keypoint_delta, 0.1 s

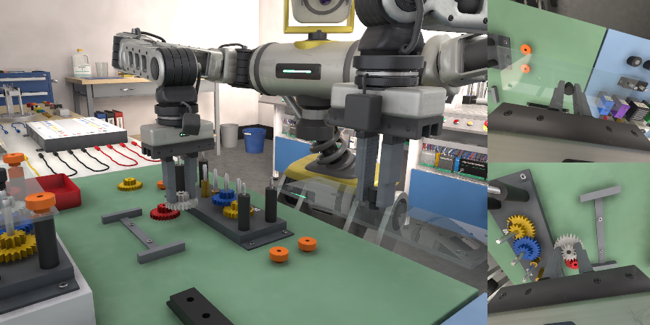R -108 224 635, 0 100 1, -80 1 -59, 26. L 150 150 424, 0 100 0, 58 0 -81, 17. Base. Camera 285, 0 26 97, 100 0 0

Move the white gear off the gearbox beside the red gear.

R499531498478500483519500514 L500499500490501514510501486 B500500500
